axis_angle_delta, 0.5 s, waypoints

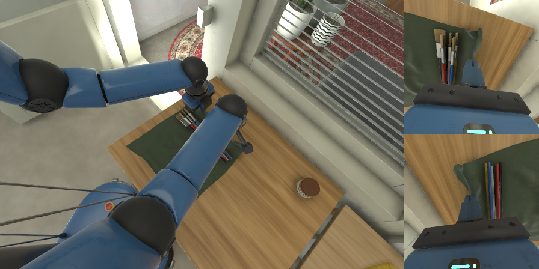R 603 -67 58, 25 1 -97, -97 -2 -25, 2. L 600 74 63, 25 1 -97, 97 5 25, 2. Base. Camera 293 -200 679, 35 27 -90, 76 -65 9

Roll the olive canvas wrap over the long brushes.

right position: -2.5 0.2 1.0; rotation: 0.02 -1.00 -0.01 7.5; gripper: 0.3
left position: -2.5 0.2 1.0; rotation: 0.02 -1.00 0.00 7.4; gripper: 0.0
base: 0.0 0.0 0.0
